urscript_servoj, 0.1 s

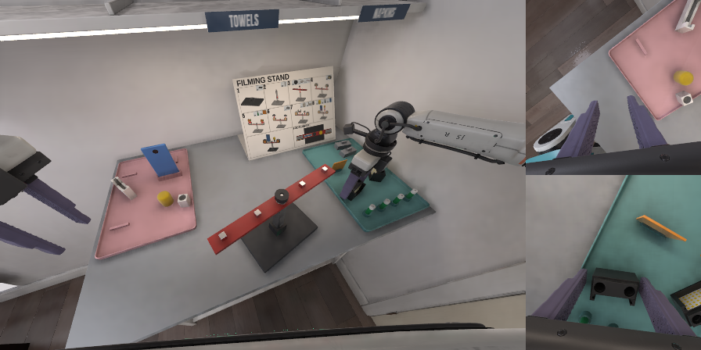R joints 88 54 -100 89 -91 79 -1, 498 -325 889, 0 0 -100, 60 -80 0, 84. L joints 97 84 -75 132 -74 106 -51, 300 340 1056, 0 0 -100, 98 -19 0, 45. Torso joints 391. Base. Head -3 48. Camera 149 -4 1359, 67 -3 -74, -5 -100 0
servoj([1.5373, 0.9389, -1.7376, 1.5602, -1.5898, 1.3821, -0.0163]) # right
rq_move(88) # right
servoj([1.6910, 1.4665, -1.3012, 2.2971, -1.2948, 1.8498, -0.8865]) # left
rq_move(164) # left
set_torso([0.391])
set_base([0.000, 0.000, 0.0000])
set_head([-0.0512, 0.8379])

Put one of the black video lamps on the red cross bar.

servoj([1.5332, 0.9389, -1.7383, 1.5604, -1.5934, 1.3769, -0.0154]) # right
set_base([0.000, 0.000, -0.0003])
